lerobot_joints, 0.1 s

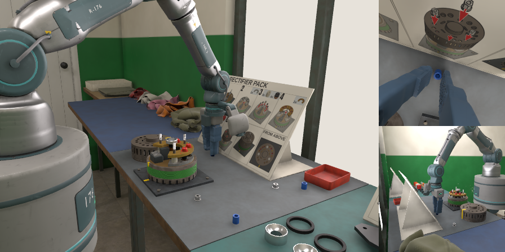R joints -36 56 89 0 35 -168, 522 359 23, 0 0 -100, 41 -91 0, 20. Torso joints 255. Camera 328 -631 399, 10 96 -27, 99 -11 0
{"j1.pos": -36.2, "j2.pos": 55.7, "j3.pos": 89.1, "j4.pos": -0.2, "j5.pos": 35.1, "j6.pos": -167.8, "grip.pos": 22, "t1.pos": 255.0}

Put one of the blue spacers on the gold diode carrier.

{"j1.pos": -36.3, "j2.pos": 56.4, "j3.pos": 88.9, "j4.pos": -0.2, "j5.pos": 34.5, "j6.pos": -167.7, "grip.pos": 22, "t1.pos": 255.0}
